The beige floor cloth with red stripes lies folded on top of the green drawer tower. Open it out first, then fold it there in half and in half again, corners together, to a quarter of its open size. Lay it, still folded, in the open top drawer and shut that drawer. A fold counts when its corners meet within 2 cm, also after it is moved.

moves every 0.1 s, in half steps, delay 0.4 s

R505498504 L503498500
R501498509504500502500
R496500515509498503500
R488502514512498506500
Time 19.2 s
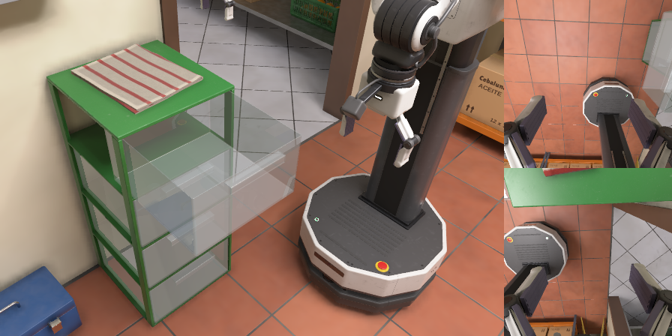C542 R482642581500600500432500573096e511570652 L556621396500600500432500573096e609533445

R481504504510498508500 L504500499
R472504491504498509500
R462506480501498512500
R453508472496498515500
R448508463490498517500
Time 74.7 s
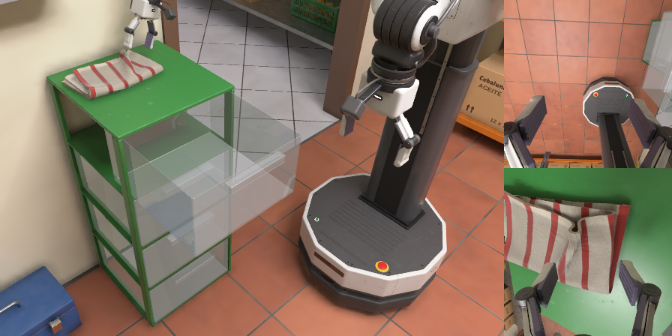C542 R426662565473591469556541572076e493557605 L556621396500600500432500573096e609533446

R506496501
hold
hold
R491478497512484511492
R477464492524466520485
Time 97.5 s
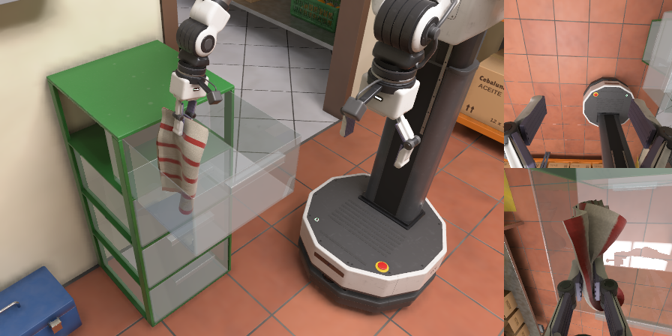C542 R467667471482597484570524567011e519563524 L556621396500600500432500573096e609533446

hold
hold
hold
hold
hold
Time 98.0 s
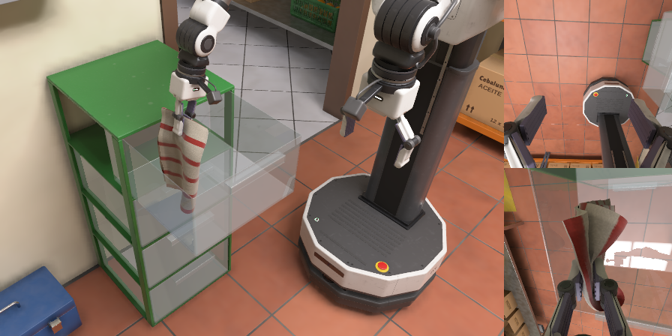C542 R466668471482597483570524567011e519563524 L556621396500600500432500573096e609533446

hold
hold
hold
hold
hold
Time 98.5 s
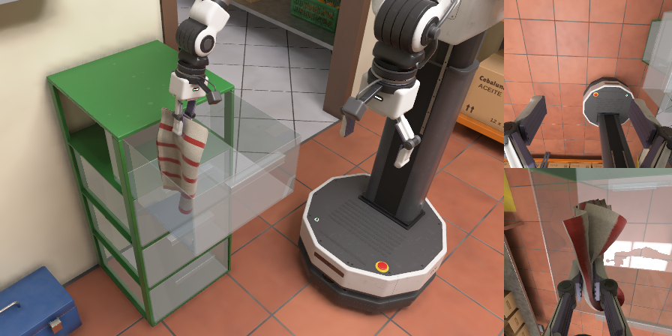C542 R466668471482597483570524567011e519563524 L556621396500600500432500573096e609533446

hold
hold
hold
hold
hold
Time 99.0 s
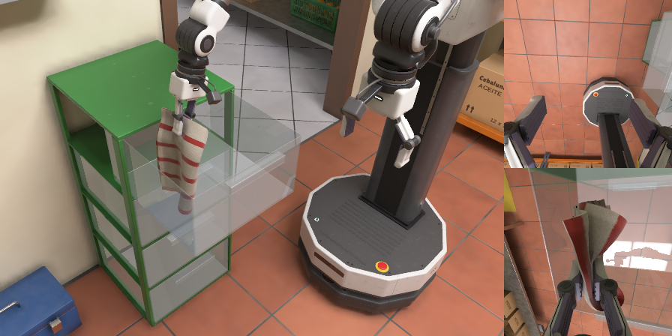C542 R466668471482597483570524567011e519563524 L556621396500600500432500573096e609533446

hold
hold
hold
hold
hold
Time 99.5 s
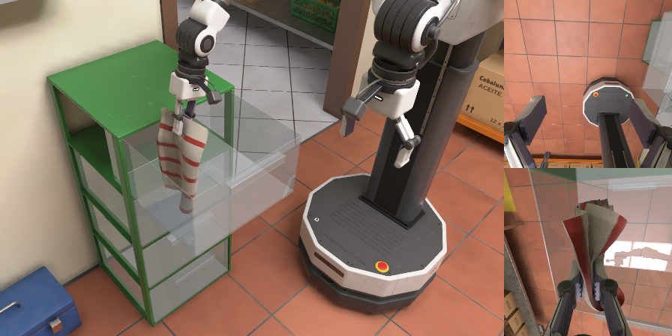C542 R466668471482597483570524567011e519563524 L556621396500600500432500573096e609533446

hold
hold
hold
hold
hold
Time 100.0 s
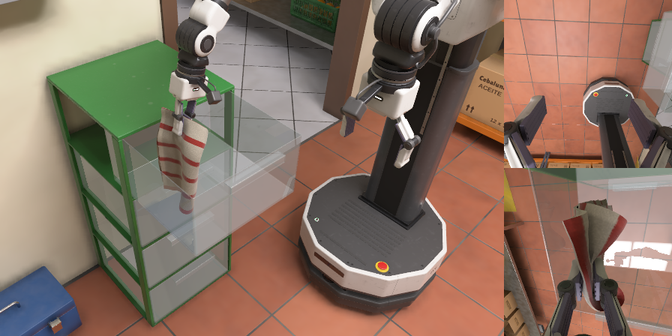C542 R466668471482597483570524567011e519563524 L556621396500600500432500573096e609533446

hold
hold
hold
hold
hold
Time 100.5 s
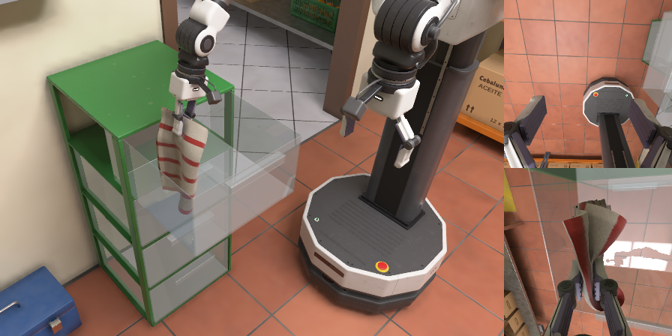C542 R466668471482597483570524567011e519563524 L556621396500600500432500573096e609533446

R501502502
R496522498498500501500
R494546495497500502500
R503558505495502503500
R519558521
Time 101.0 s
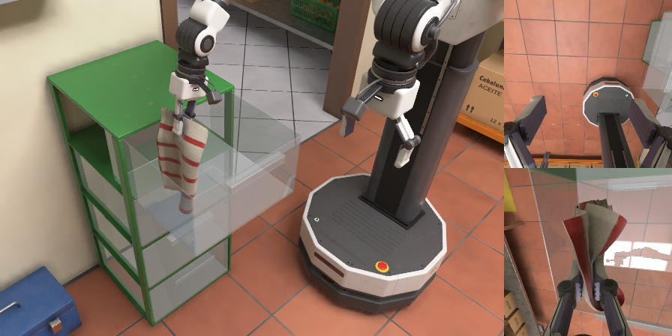C542 R466668471482597483570524567011e519563524 L556621396500600500432500573096e609533446

R538548537
R550536548500500500500
R553530551503500498500
R553536551504500495500
R550542548505500494500
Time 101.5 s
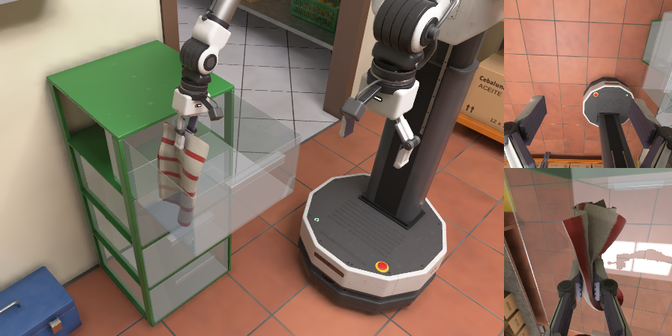C542 R469682474481596481570527566011e518570523 L556621396500600500432500573096e609533446

R549546546505502494500
R546550541507502493500
R542554539507500493500
R538560537509500491500
R534564535507500493500
